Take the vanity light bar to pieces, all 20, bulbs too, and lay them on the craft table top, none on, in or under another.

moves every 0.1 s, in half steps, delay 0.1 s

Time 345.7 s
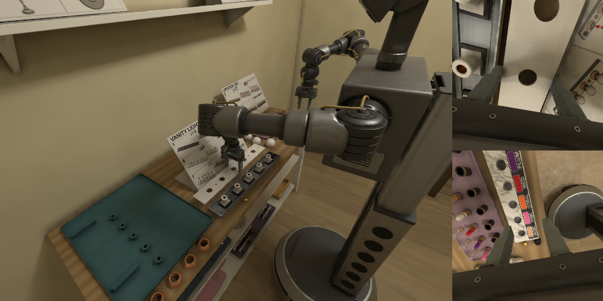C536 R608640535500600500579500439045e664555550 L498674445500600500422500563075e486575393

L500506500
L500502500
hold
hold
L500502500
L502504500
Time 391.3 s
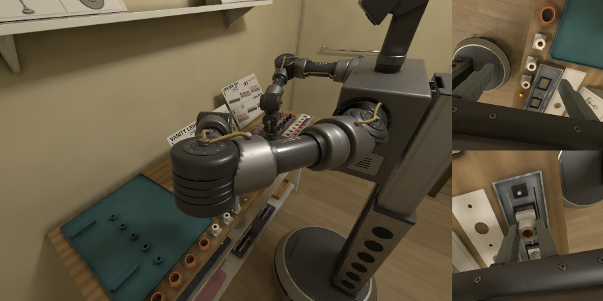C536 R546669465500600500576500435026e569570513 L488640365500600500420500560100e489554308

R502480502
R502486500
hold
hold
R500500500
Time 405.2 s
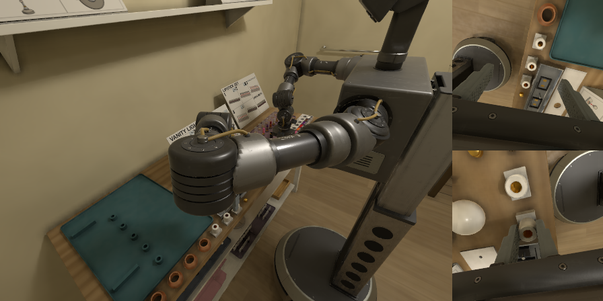C536 R567675483500600500579500439026e588575532 L488640365500600500420500560100e489553308

R502508498
R502506498
hold
hold
hold
R500500500500500500515
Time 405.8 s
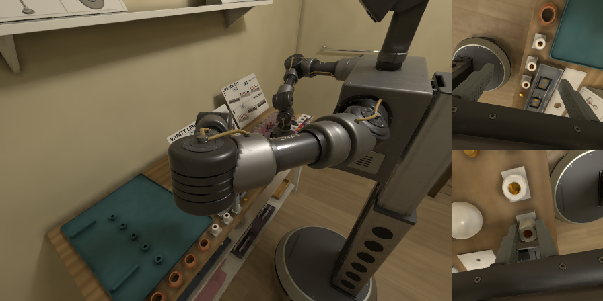C536 R567676483500600500579500439026e588577532 L488640365500600500420500560100e489553308

R500500500500500500510
hold
hold
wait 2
R500494500
R502486502
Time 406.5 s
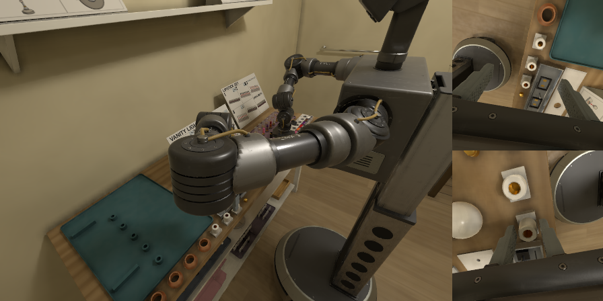C536 R567676483500600500579500439036e588577532 L488640365500600500420500560100e489553308

R500474502
R502462500500500500509
R506450506
R513438517500500500518e519442515
R522432528 Le502504498
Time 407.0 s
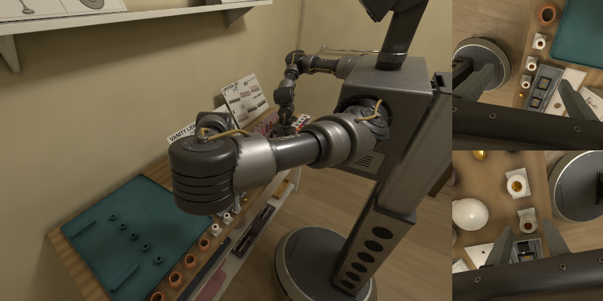C536 R568669484500600500579500439045e588571533 L488640365500600500420500560100e489553308

R530430536500500500511
R539436547
R542438557500500500509
R548452561
R548458565500500498510e594462534
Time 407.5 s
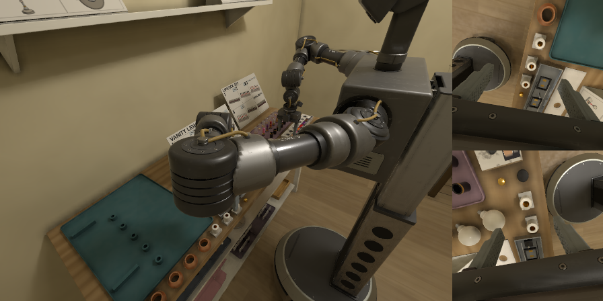C536 R576652494499600500579501439078e603556541 L488640365500600500420500560100e489554308

R548458567
R548458565500498498509
R546460563
R544466563500500500503
R533476550
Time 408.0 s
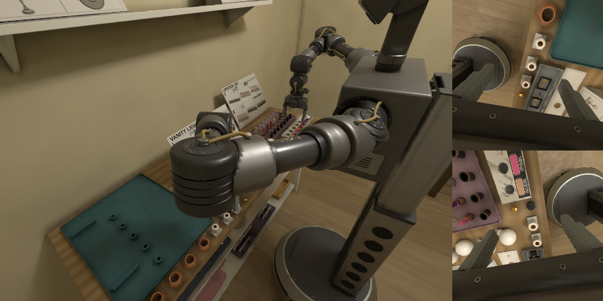C536 R587641510500600500580500440097e628549549 L488640365500600500420500560100e489554308

R522484534
R509492517
R502496504
hold
hold
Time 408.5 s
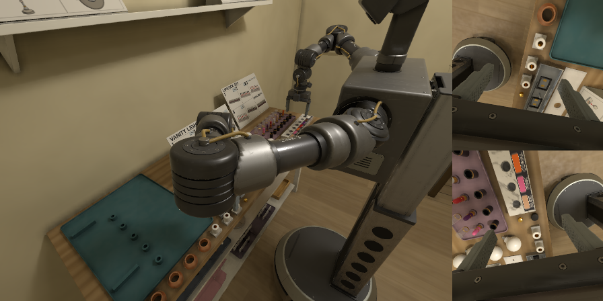C536 R593637518500600500579500439100e640548550 L488640365500600500420500560100e489554308

hold
hold
hold
hold
hold
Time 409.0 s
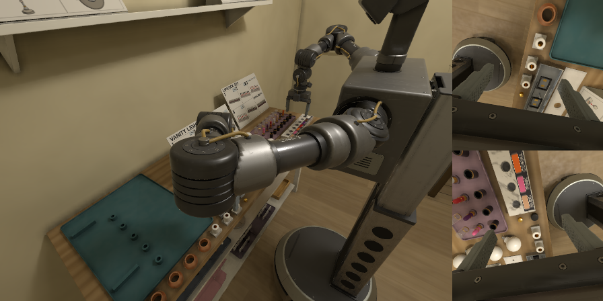C536 R593637518500600500579500439100e640548550 L488640365500600500420500560100e489554308

hold
hold
hold
hold
hold
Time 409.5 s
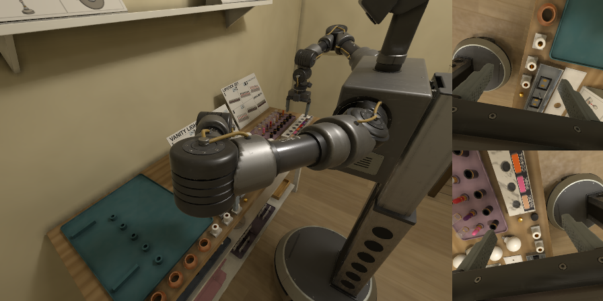C536 R593637518500600500579500439100e640548550 L488640365500600500420500560100e489554308

done
